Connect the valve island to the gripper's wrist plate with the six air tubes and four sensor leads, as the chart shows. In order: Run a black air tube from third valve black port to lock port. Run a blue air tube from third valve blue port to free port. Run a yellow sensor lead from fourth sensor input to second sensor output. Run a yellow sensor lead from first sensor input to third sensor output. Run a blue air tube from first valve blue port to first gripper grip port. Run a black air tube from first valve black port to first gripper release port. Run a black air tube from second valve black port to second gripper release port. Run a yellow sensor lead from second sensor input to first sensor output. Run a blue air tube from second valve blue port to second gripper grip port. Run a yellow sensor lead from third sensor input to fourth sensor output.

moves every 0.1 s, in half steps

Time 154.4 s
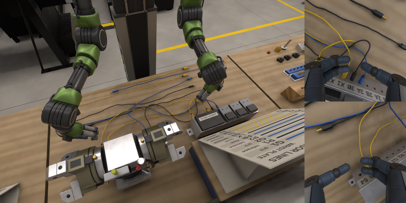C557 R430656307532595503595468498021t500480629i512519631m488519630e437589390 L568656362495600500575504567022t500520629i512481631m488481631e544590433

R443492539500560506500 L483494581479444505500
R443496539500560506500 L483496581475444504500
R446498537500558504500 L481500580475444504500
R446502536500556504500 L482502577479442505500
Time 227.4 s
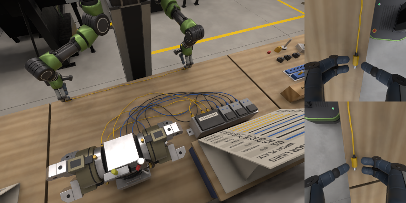C557 R378667369508598480536479409024t500479629i512520631m488520631e430596433 L553667431508598480468522592024t500521629i512480630m488480631e516589501

hold
R503514499500502500500 L501514498
R503528497500504500500 L501528496
R505536498500506500500 L500536494
R505532498500506500500 L499532496
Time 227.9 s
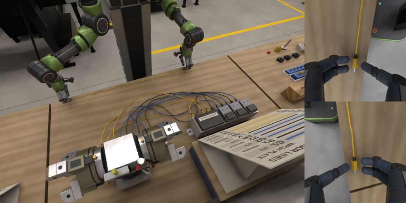C557 R379671368508598480534479409024t500479629i512520631m488520631e429596432 L553671431508598480468522592024t500521629i512480630m488480631e517589500

R503524499 L501524496
R501516498t500504500i500496500m500495500 L501518498t500496500i500504500m500504500
R500510500t500504500i500495500 Lt500496501i500505500m500505500
R501510498t500504501i500495500m500495500 L501510498m500505500
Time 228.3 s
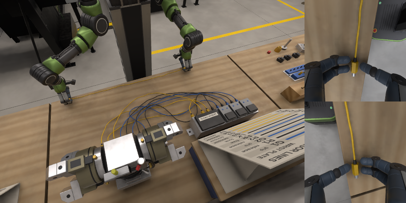C557 R379674368507598480533479408017t500483628i512518631m488517631e429596431 L553674431508598480468521592017t500516627i512482630m488482631e517590498

Rt500503501i500495500m500495500 L501508496498498499500t500498502i500505500m500505500
Rt500503502i500495500m500495500 L501508496t500498502i500505500m500505500
Rt500500502i500495500m500499500 Lt500501503i500505500m500500499
R503506499t500497502i500495500 Lt500504503i500505500m500499500
